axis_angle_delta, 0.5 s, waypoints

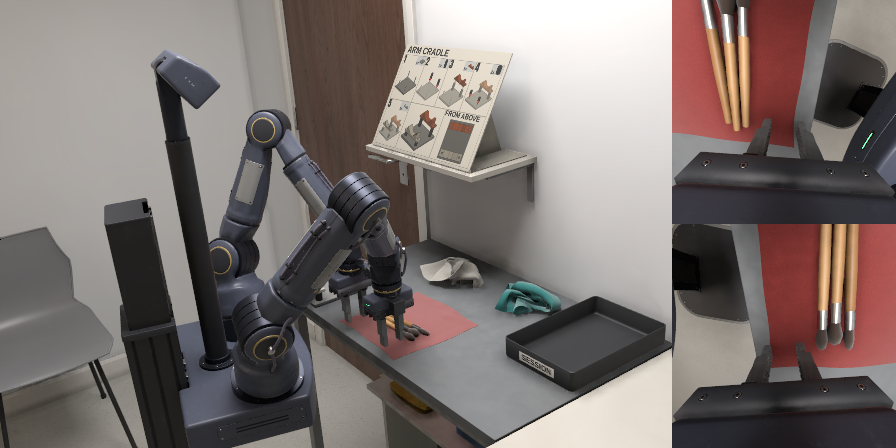R 372 -80 31, 0 0 -100, 97 26 0, 33. L 332 70 33, 0 -1 -100, -96 -26 0, 34. Base. Camera -104 -1548 913, 23 91 -35, 95 -28 -11

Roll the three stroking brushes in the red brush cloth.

right position: 0.1 0.0 -1.8; rotation: -0.59 -0.79 -0.18 0.1
left position: 0.5 0.1 -1.7
